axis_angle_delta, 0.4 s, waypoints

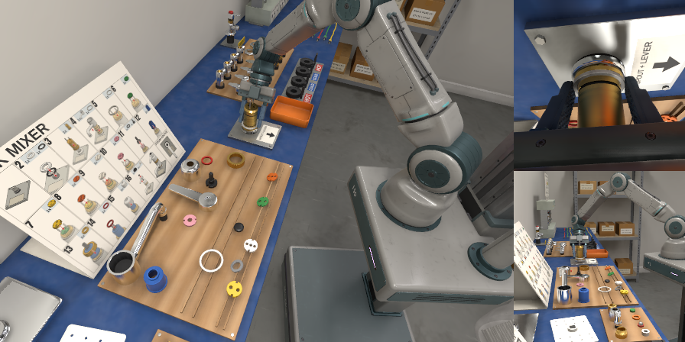R 474 -325 32, 16 50 -85, -95 30 0, 53. Camera 499 431 641, -6 -66 -75, -100 -1 9

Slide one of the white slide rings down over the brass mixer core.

position: 0.0 0.0 0.0; rotation: -0.17 -0.97 -0.18 0.1; gripper: 6.9
